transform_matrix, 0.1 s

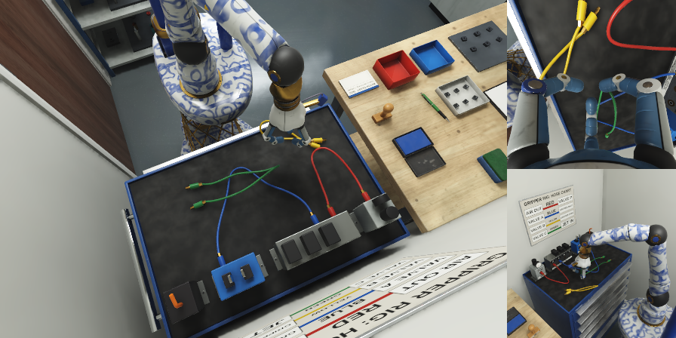R 482 140 91, 18 6 -98, 81 -58 11, 26, tips 0 -21 133, 18 10 133, -18 11 132. Base. Camera 767 -82 786, -33 13 -94, 40 92 -1
matrix: 0.566 0.806 0.176 0.482 0.811 -0.582 0.060 0.140 0.151 0.109 -0.983 0.091; gripper: 0.026; thumb: 0.000 -0.021 0.133; index: 0.018 0.010 0.133; middle: -0.018 0.011 0.132
base: 0.000 0.000 0.000

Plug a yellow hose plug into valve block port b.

matrix: 0.482 0.875 0.044 0.446 0.875 -0.483 0.022 0.146 0.040 0.028 -0.999 0.070; gripper: 0.027; thumb: 0.000 -0.022 0.133; middle: -0.019 0.012 0.133
